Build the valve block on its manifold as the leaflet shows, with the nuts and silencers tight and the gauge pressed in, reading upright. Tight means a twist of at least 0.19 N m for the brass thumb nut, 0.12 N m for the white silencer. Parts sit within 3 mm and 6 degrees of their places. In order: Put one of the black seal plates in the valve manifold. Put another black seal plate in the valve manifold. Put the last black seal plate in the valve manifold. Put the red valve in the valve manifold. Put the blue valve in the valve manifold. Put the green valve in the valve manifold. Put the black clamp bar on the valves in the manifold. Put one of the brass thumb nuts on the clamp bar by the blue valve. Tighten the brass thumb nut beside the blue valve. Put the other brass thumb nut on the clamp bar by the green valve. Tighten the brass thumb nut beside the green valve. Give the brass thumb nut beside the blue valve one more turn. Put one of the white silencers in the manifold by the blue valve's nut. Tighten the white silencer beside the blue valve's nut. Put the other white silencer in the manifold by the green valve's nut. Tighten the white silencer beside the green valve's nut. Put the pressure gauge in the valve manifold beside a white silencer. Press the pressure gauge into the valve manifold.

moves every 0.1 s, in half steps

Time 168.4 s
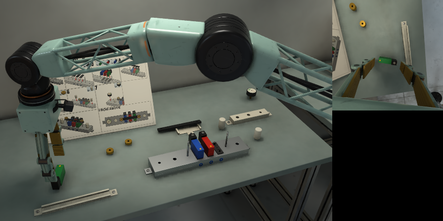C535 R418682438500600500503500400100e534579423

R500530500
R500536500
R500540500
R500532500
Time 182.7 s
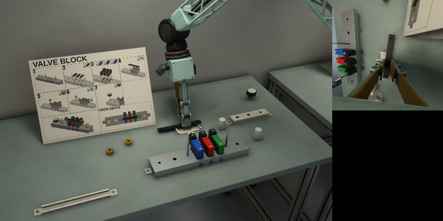C535 R522695511514594470476533592021e582539482

R500486500
R503468494
R508454486503500500500
R521446465508500500500
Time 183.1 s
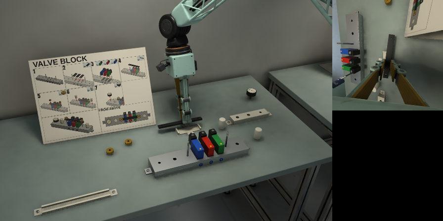C535 R522689510513595471477532592021e585534479

R531446443513498501500
R538448428517496503500
R541452419517496503500
R543454416516494504500
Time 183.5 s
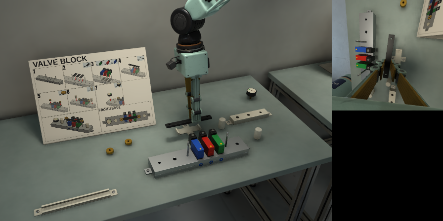C535 R529679498511598481475521594021e595516462

R544456419514494506500
R542456421513494507500
R539460423513494507500
R536474432510494507500
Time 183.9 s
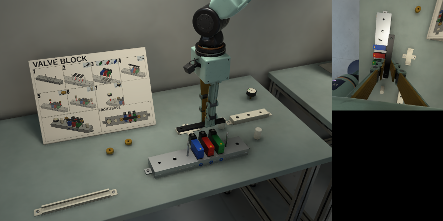C535 R540669478504600496469505595021e610500443

R531490443507494507500
R518508465504496504500
R508518483
R500518497
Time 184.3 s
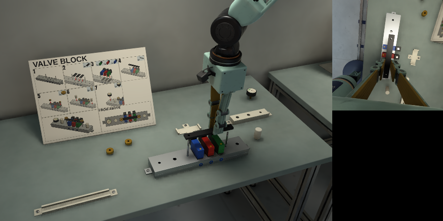C535 R544670469500600501466499594021e615496436

R500508500497500500500
R500502500
hold
hold
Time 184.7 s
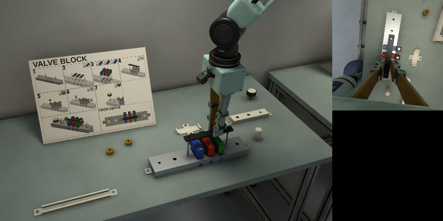C535 R544671469500600500466500594021e614497437

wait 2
R500502500
R500504500
R500508500
R500512500
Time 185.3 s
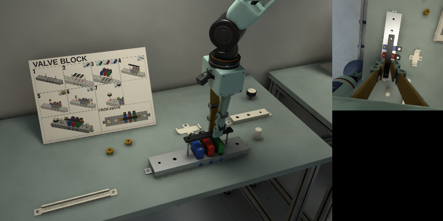C535 R544672469500600500466500594021e613497437

R500518500
R500518500
R500518500
R500518500
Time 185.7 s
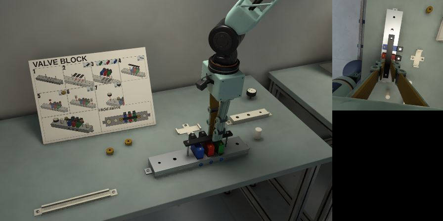C535 R544676469500600500466500594021e611499438

R500518500
R500514500
R500508500
R500504500
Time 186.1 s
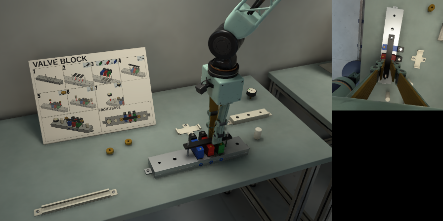C535 R544679469500600500466500594021e609500439

hold
hold
R500502500500500500510
R500502500500500500507
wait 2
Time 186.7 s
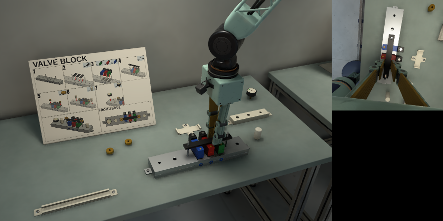C535 R544679469500600500466500594026e608500439

hold
hold
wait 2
R500492500
R500482500
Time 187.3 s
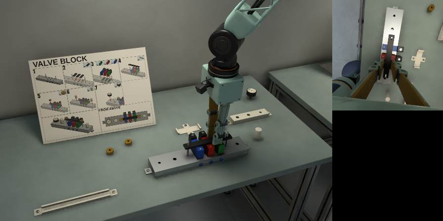C535 R544678469500600500466500594028e609500439

R499462501
R493448501503498503517
R473448504507492513500
R452462509510484521500
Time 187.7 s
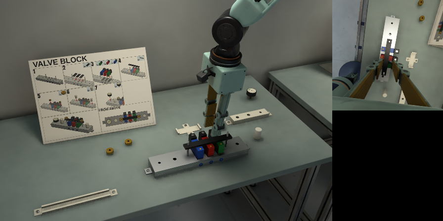C535 R540668470493600503462494592044e616495435

R441484514514482525500
R435502514516480527500
R429512514517478528500
R427514517517476528500
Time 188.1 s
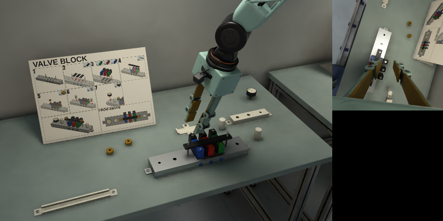C535 R526668473474596512451476584045e616495434

R418512517520474525500
R407514520518472521500
R397518519516470510500
R395520523513470499500
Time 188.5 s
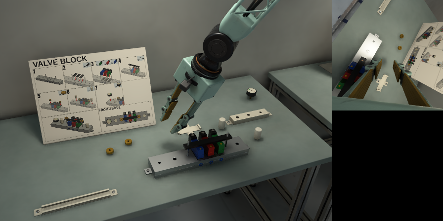C535 R505672478463591516437463568045e606500436

R397520519507470490500
R408516519501472482500
R418516517498474476500
R425516513496478473500
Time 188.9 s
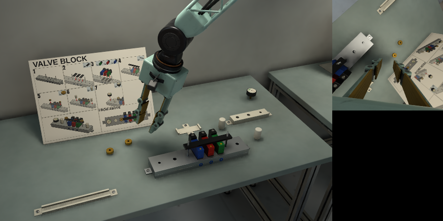C535 R486675481477597509419475553045e590512441

R434514513494480475500
R439516513493480476500
R445524513493482479500
R452534512493486482500
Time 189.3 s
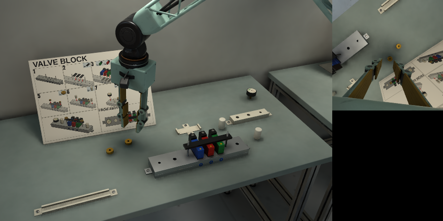C535 R474678484493600502410493542045e572529447

R469538506496490487500
R484536504
R496524501500498500500
R499512501
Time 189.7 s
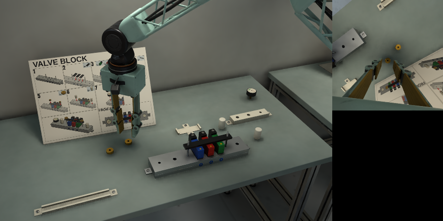C535 R470685485501600500407501538045e564539449

hold
hold
hold
hold
hold
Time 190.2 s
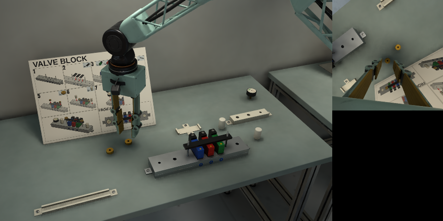C535 R470685485500600500407500538045e564539449

R500504500
R500510500
R501520499
R501528499
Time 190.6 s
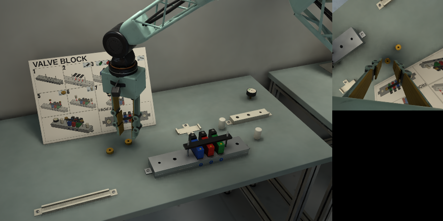C535 R470687485500600500407500538045e563540450

R500534500501500501500
R501534501
R500528500
R500522500
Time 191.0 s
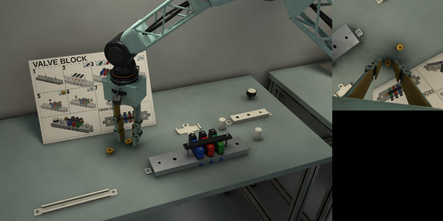C535 R470694485500600500407500538045e561543450

R500514500
R500506500
R500502500
R500502500500500500460
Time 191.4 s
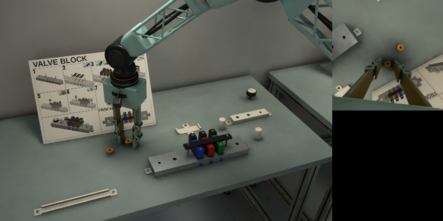C535 R470696485500600500407500538045e561544450

R500500500500500500460
R500500500500500500460
hold
hold
